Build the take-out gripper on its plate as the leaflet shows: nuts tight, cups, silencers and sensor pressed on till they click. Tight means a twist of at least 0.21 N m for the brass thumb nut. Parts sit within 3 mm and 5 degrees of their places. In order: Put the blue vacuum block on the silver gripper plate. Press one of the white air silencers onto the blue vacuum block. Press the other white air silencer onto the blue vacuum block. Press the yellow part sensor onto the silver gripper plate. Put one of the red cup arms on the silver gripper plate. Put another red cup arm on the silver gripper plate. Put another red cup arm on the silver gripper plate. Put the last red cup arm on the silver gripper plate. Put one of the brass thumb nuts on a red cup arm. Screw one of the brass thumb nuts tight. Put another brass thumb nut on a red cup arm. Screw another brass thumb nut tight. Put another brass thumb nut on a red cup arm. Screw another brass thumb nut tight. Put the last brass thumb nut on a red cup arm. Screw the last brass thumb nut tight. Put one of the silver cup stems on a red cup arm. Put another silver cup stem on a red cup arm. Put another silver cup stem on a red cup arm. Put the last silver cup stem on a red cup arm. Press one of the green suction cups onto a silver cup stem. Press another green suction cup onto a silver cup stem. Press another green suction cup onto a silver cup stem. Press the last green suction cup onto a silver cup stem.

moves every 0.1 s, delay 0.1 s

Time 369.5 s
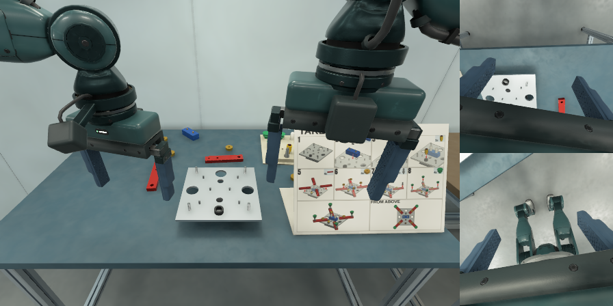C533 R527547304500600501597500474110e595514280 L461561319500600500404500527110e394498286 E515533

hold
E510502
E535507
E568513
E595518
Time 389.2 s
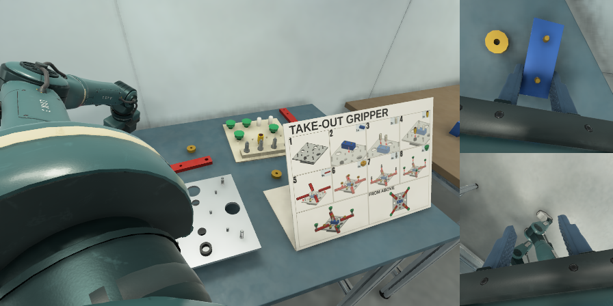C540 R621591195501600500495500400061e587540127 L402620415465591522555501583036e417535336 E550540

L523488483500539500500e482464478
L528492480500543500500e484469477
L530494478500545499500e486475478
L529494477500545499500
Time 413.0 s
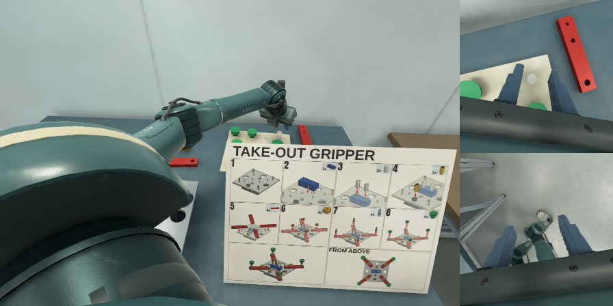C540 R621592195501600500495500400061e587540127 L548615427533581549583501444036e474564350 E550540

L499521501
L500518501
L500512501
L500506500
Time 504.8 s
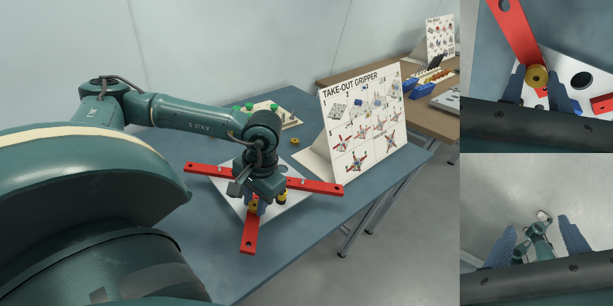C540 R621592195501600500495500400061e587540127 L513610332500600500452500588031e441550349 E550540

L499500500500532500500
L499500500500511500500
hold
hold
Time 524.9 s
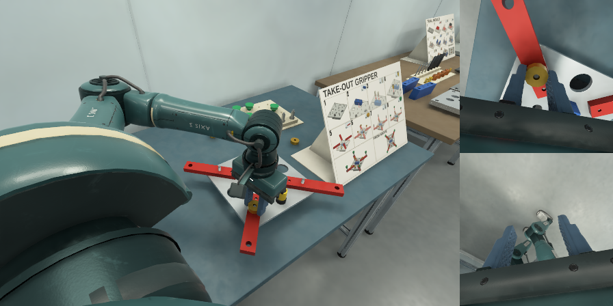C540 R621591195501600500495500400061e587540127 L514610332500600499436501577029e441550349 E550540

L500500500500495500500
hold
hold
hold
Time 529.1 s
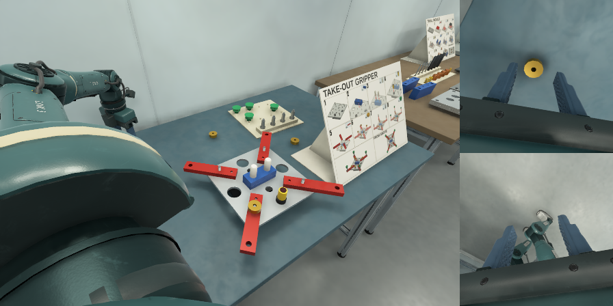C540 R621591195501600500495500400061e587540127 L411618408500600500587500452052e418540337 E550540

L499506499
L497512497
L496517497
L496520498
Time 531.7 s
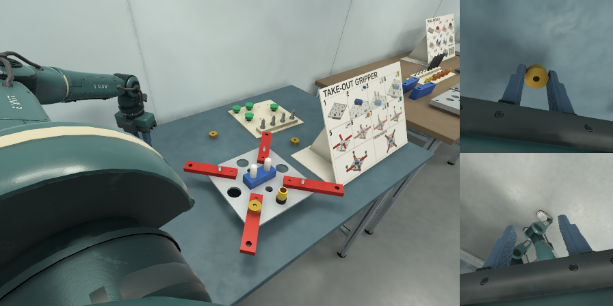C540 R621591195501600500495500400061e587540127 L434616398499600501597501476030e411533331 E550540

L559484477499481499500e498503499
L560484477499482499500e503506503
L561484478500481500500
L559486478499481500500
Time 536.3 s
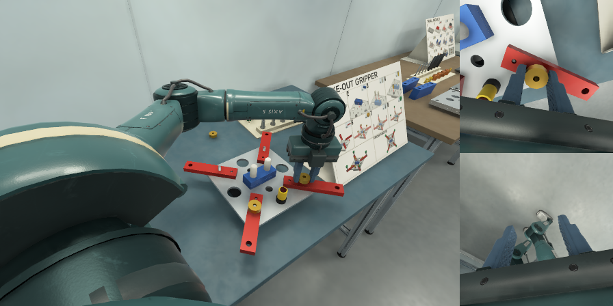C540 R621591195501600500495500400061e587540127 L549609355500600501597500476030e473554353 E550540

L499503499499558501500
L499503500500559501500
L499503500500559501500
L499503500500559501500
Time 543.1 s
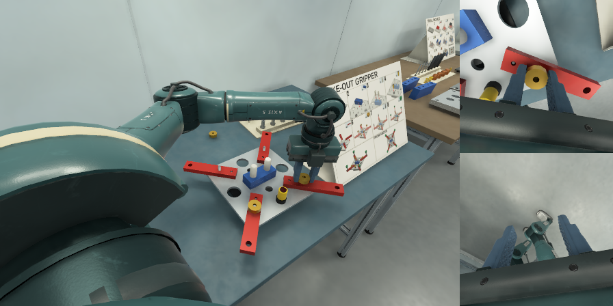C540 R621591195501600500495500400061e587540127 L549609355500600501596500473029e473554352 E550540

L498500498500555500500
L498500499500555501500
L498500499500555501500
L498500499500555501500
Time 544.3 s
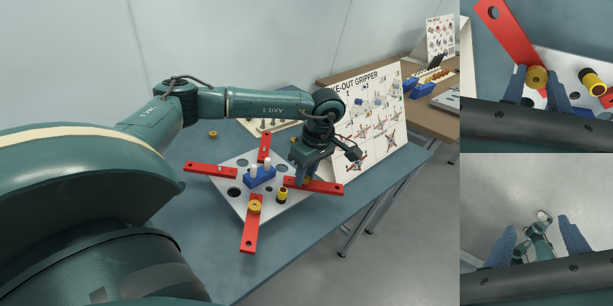C540 R621591195501600500495500400061e587540127 L548609353501600500406500465029e473551353 E550540

L498500501500554500500
L498500502500554500500
L499500502500555500500
L499500502500555500500
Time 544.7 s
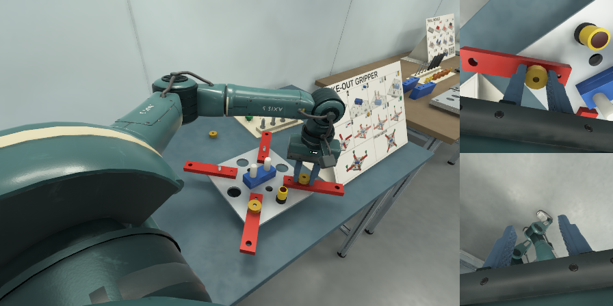C540 R621591195501600500495500400061e587540127 L548609354500600499411501546029e473550353 E550540

L499500502500554500500
L499500501500546500500
L499500501500524500500
L500500501500507500500
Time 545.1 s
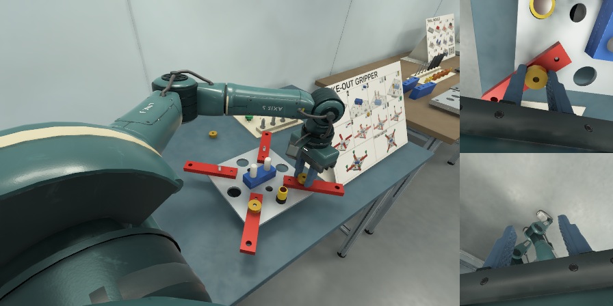C540 R621591195501600500495500400061e587540127 L547609354500600499464501593029e473550353 E550540

hold
hold
L500500501500500500514
L500500501500500500512
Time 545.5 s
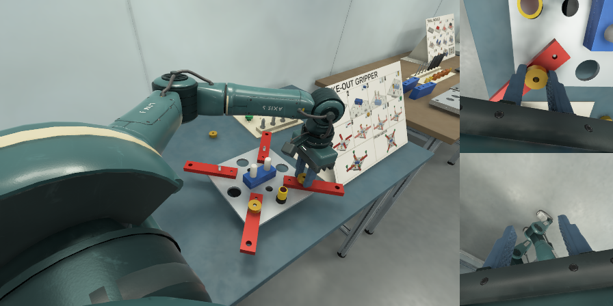C540 R621591195501600500495500400061e587540127 L548609354500600499466501594029e473550353 E550540

hold
hold
L500499500500491500500
L500500500500470500500
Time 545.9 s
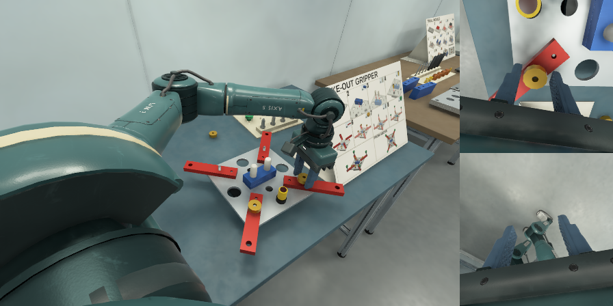C540 R621591195501600500495500400061e587540127 L548609354500600499464501593041e473550353 E550540

L500501500500452500500
L500500500500446500500e501499500
L500500500500446500500
L500500500501445500500
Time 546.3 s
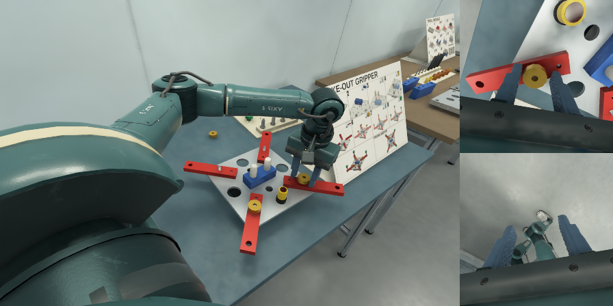C540 R621591195501600500495500400061e587540127 L548609354500600499412500548041e473550353 E550540

L500500500500445500500
L500500499500445500500
L500500500500445500500
L501500500500446500500
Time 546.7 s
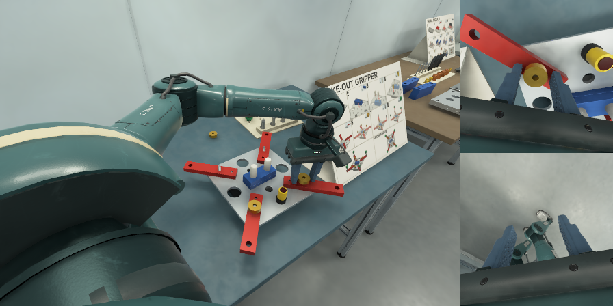C540 R621591195501600500495500400061e587540127 L548610354500600500406500466041e473552353 E550540

L500500500500446500500
L500500500500445500500
L500499500500445500500
L500500500500445500500e500500500
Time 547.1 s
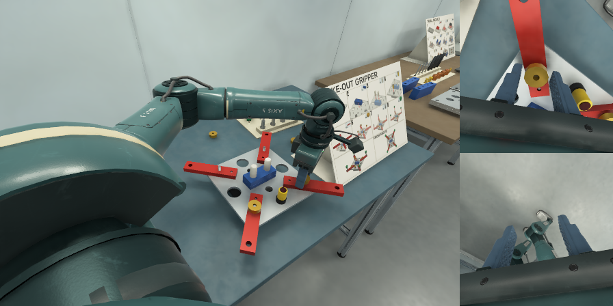C540 R621591195501600500495500400061e587540127 L548609354500600500462500408041e473553353 E550540

L499500500500445500500
L499500500501445500500
L500500500500445500500
L501500500500446500500
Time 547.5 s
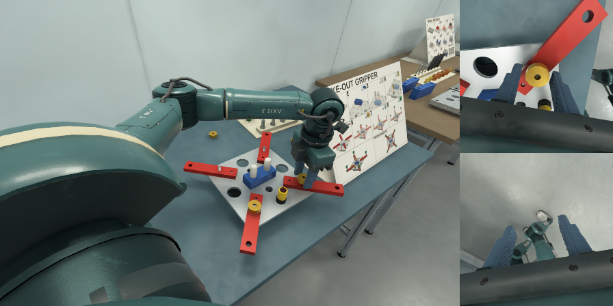C540 R621591195501600500495500400061e587540127 L548610354500600501544501410041e473554353 E550540

L500500500500446501500
L500500500500446500500
L500500500500445500500
L500500500500445500500
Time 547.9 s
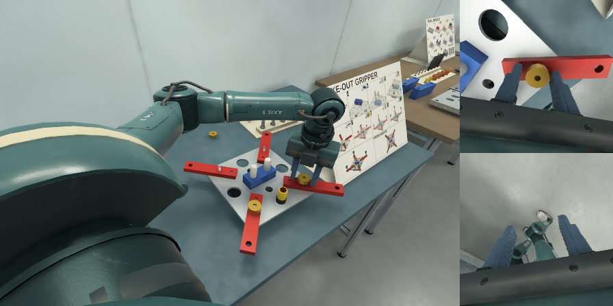C540 R621591195501600500495500400061e587540127 L548610355500600500596500472041e473556352 E550540

L500500499500445500500e500500500
L500500499500445500500
L500500500500445500500
L500500500500446501500
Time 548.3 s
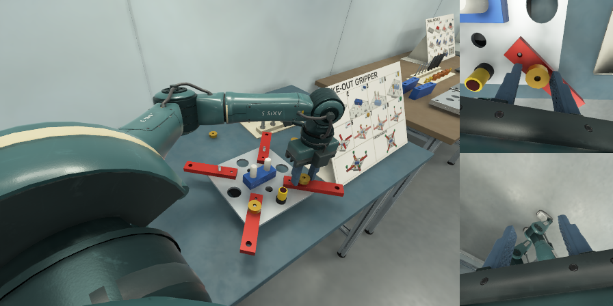C540 R621591195501600500495500400061e587540127 L548609355500600500585500553041e473557352 E550540

L500500500500454501460
L500500500500475500500
hold
hold
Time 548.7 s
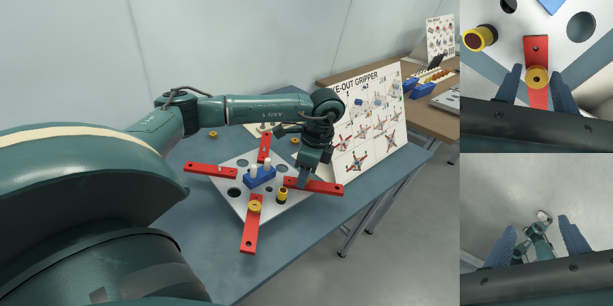C540 R621591195501600500495500400061e587540127 L548609355499600499546501589041e473558352 E550540

hold
hold
hold
hold
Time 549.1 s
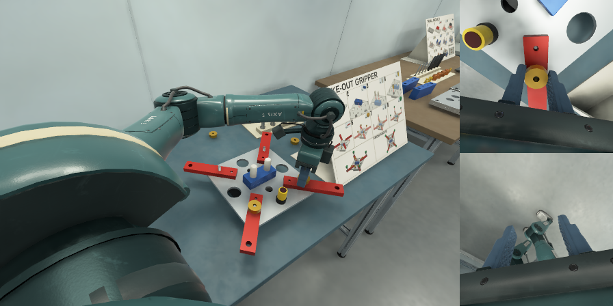C540 R621591195501600500495500400061e587540127 L548609355499600499546501589029e473558352 E550540

L500500499500509500500
L500500499500530500500
L500500499500548500500
L500500499500554500500
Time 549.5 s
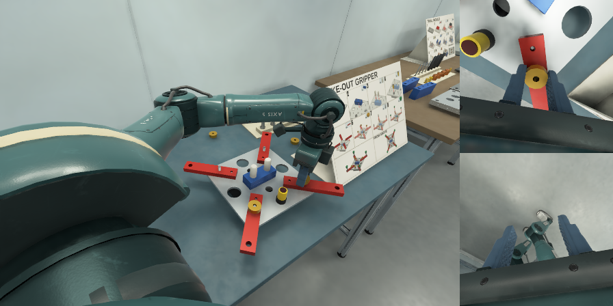C540 R621591195501600500495500400061e587540127 L548609355499600500570501571029e473557352 E550540

L500500499500556500500
L499500499500555500500
L499500499500555500500
L499500499500556500500
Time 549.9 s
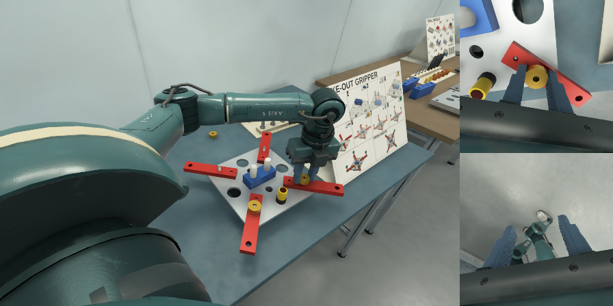C540 R621591195501600500495500400061e587540127 L549610355499600500600501496029e473556352 E550540

L498500499500556500500
L498500499500556500500
L498500499500555500500
L498500499500556500500e499492502
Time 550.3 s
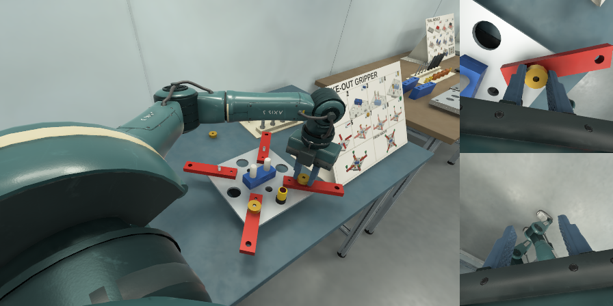C540 R621591195501600500495500400061e587540127 L549610354500600501563501423029e473554352 E550540

L498500499500556501500
L497500499500555501500
L497500500500555501500
L497500500500555501500
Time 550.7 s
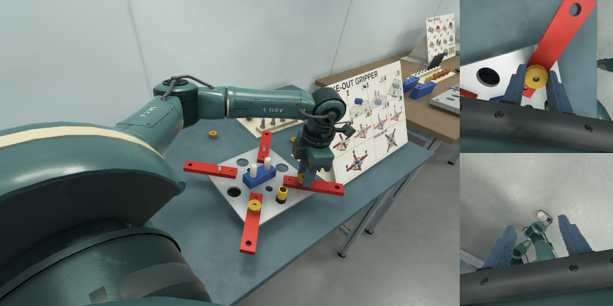C540 R621591195501600500495500400061e587540127 L549609354500600501485501401029e473552353 E550540

L497500500500556501500
L497500501500555501500
L497500501500555501500
L498500501500555501500
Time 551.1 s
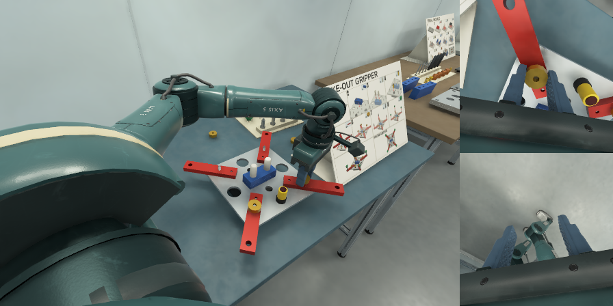C540 R621591195501600500495500400061e587540127 L549609353501600500416501445029e473551353 E550540

L498500501500555501500
L499500502500555501500
L499500502500555501500
L499500502500555501500
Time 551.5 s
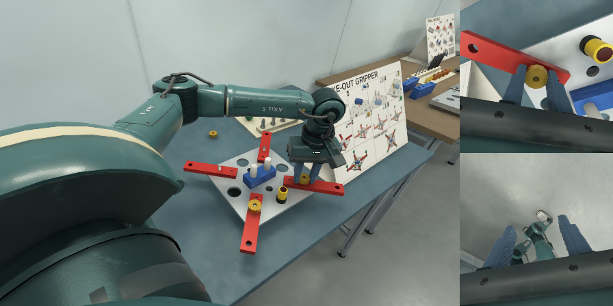C540 R621591195501600500495500400061e587540127 L548609354500600500403501526029e473550353 E550540

L500500502500555500500
L500500502500555500500
L500500501500546500500
L500500501500524500500
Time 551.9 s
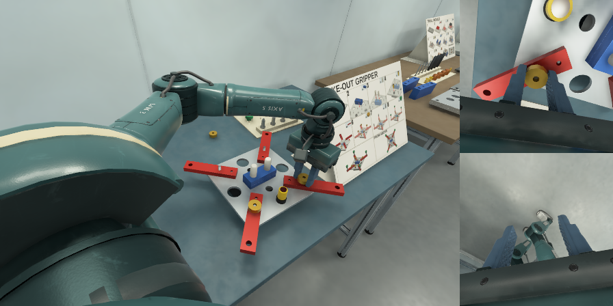C540 R621591195501600500495500400061e587540127 L548609354500600499453501588029e473550353 E550540

hold
hold
L501500501500500500515
L501500501500500500512
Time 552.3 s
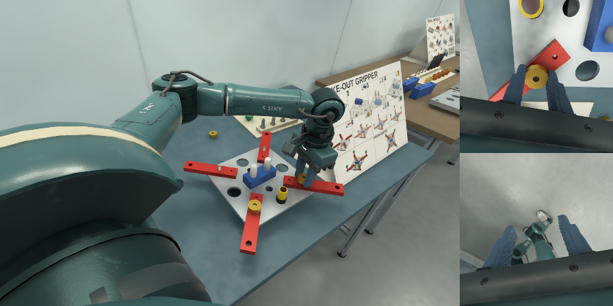C540 R621591195501600500495500400061e587540127 L548609354500600499465501594030e473550353 E550540

hold
hold
L500500500500498500500
L500500500500481500500e500498500
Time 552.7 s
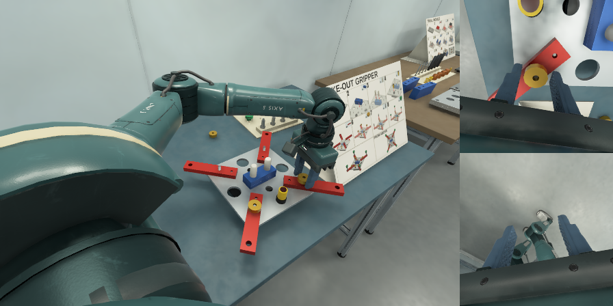C540 R621591195501600500495500400061e587540127 L548609354500600499465501594041e473550353 E550540

L500500500500460500500
L500500500500449500500
L499501499500446501500
L499500500500445500500
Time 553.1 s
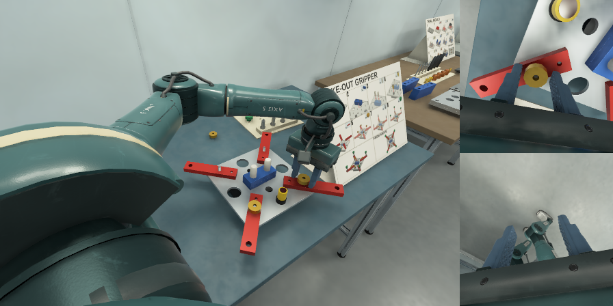C540 R621591195501600500495500400061e587540127 L548610354500600499417500556041e473551353 E550540

L499500500501445500500
L500500500500445500500
L501500500500445500500e500500500
L500500500500446500500
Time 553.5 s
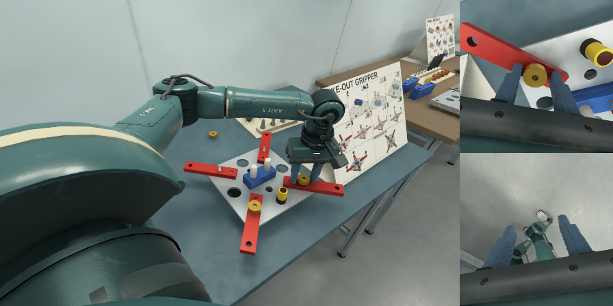C540 R621591195501600500495500400061e587540127 L548610354500600500403500476041e473552353 E550540

L500500500500446500500
L500500500500445500500
L500500500500445500500
L500500500501446500500
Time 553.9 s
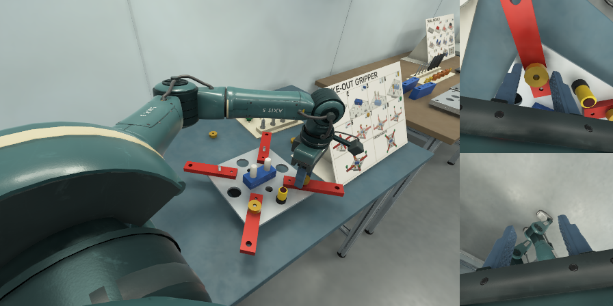C540 R621591195501600500495500400061e587540127 L548610354500600500453500412041e473553353 E550540

L500500500501445500500
L500500500500445500500
L500500500500445500500e500500500
L500500500500446500500
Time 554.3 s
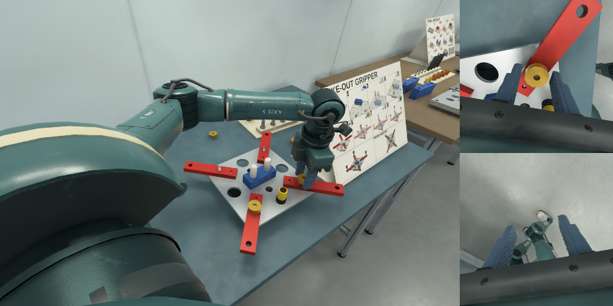C540 R621591195501600500495500400061e587540127 L549610354500600500534500406041e473554353 E550540

L500500500500445500500
L500500500500445500500
L500499500500445500500
L500500500500446500500
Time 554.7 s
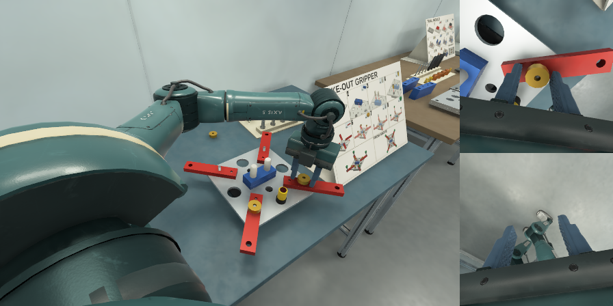C540 R621591195501600500495500400061e587540127 L549610355500600500593500463041e473555352 E550540

L500501500500446500500
L500500500500446500500
L500500500500445501500
L500500500500446501500
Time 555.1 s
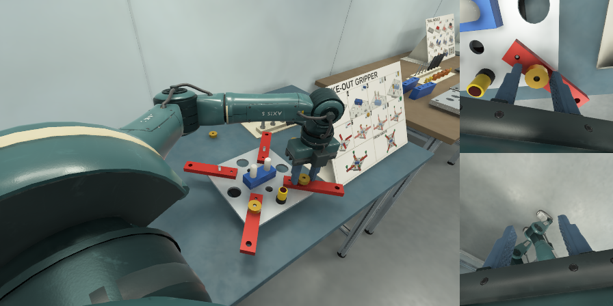C540 R621591195501600500495500400061e587540127 L548610355500600500590501543041e473557352 E550540

L500500500501447500460e500500500
L500500500501464500500
L500500500500485500500
hold
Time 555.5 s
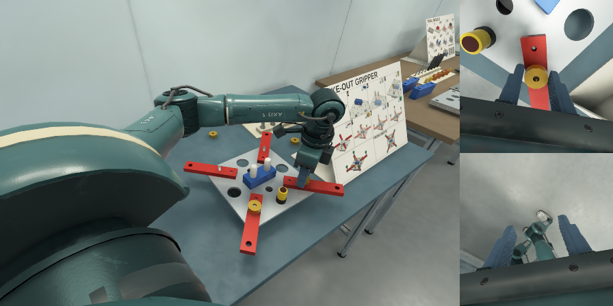C540 R621591195501600500495500400061e587540127 L548610355499600500547500588030e473557352 E550540

L500500500500502500500
L500500500500520500500
L500500500499541500500
L500500500499552500500
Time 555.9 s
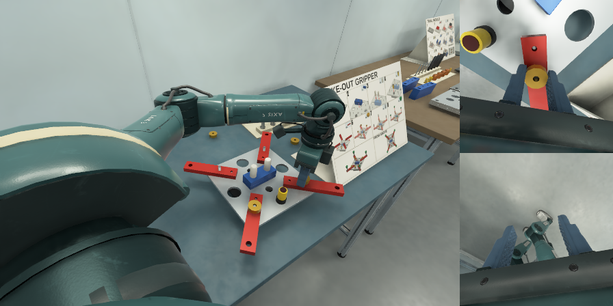C540 R621591195501600500495500400061e587540127 L548610355499600500564500577029e473557352 E550540

L500500500499554500500
L500500499499555500500
L499500499499555500500
L499500499499555501500
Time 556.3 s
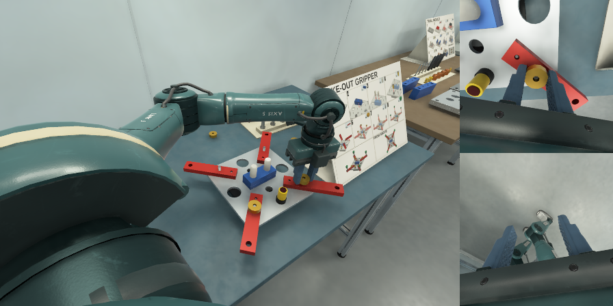C540 R621591195501600500495500400061e587540127 L549610355500600501600500505029e473555352 E550540

L499500499499555501500
L498500499500554501500
L498500499500554501500
L498500499500554501500
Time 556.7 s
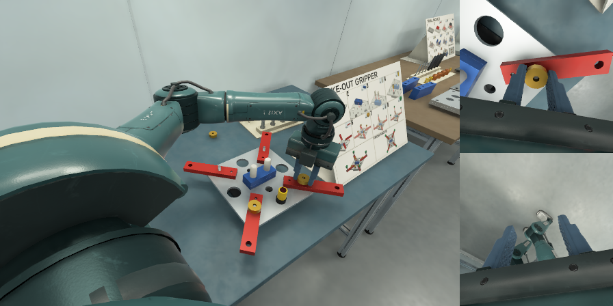C540 R621591195501600500495500400061e587540127 L549610354500600501571500429029e473554352 E550540

L498500500500555501500
L497500500500555501500
L497500500500555501500
L497500500500555501500e499495501
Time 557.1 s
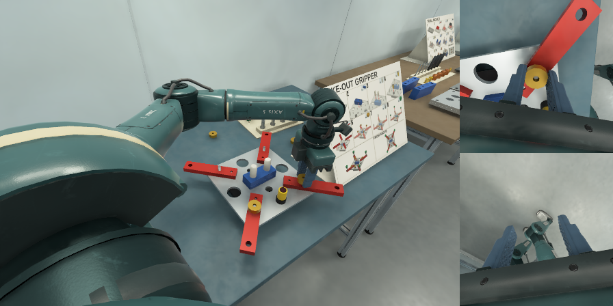C540 R621591195501600500495500400061e587540127 L549610354501600500494500400029e473553353 E550540

L497500500500555501500
L497501500500554501500
L497501501500554501500
L497501501500555501500
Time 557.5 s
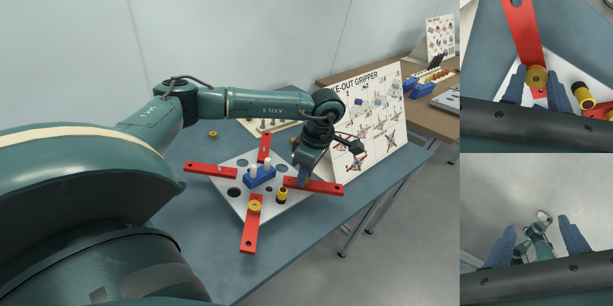C540 R621591195501600500495500400061e587540127 L549610353501600500422500437029e473552353 E550540

L497501501500555500500
L498501501500555500500
L498501501500554500500
L499501501500554500500e500494501
